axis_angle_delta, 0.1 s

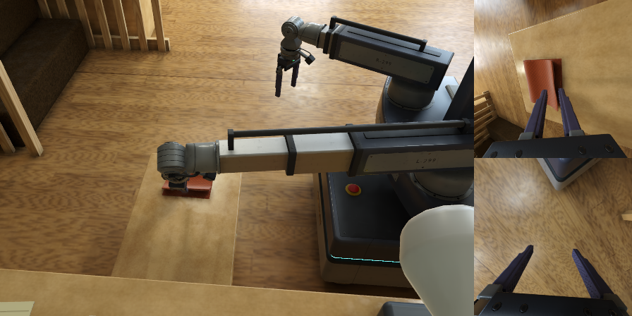R 414 -363 337, 0 0 -100, 64 77 1, 80. L 701 156 365, 3 -47 -88, 0 88 -47, 22. Camera 508 859 1186, 5 -70 -71, -100 -8 0

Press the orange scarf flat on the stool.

right position: 0.0 0.0 0.6
left position: 0.0 0.0 0.6; rotation: 0.99 0.10 0.07 0.1
